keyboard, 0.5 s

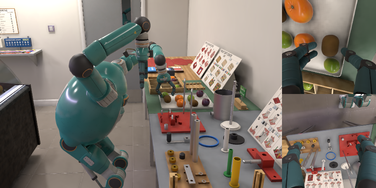R 2 321 1100, 0 100 0, 5 0 100, 126, tips 0 -75 146, 12 74 147, -12 74 147. L 160 570 1609, 20 98 1, -98 20 0, 56, tips 0 37 145, 12 -36 147, -12 -35 147. Base. Camera 629, -1 33 94, 100 2 0

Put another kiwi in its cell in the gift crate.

L> f18 x5 thumb 0 -5 -1 index 0 5 0 middle 0 6 0
